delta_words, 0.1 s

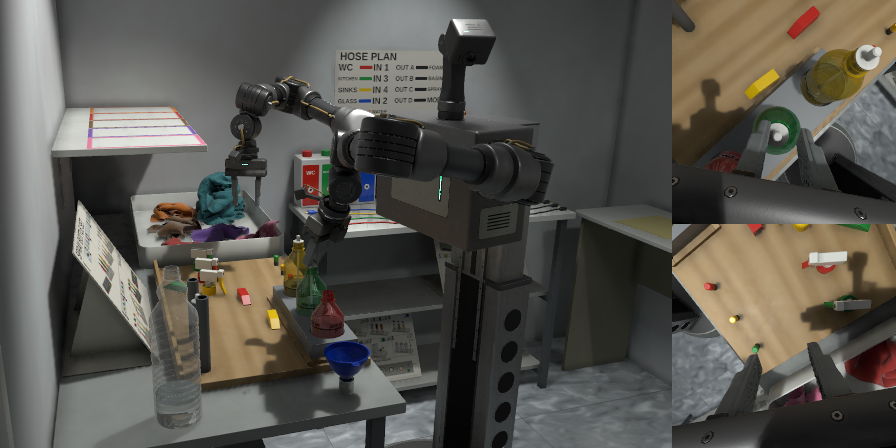R -241 474 1790, 0 99 -11, -100 0 2, 50. L -41 507 1422, -32 92 24, 59 -1 81, 30. Base. Camera 695, 1 29 96, 100 -2 0

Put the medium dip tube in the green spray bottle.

R right 0 L near 1 tipaway 0 open 1 B500500500
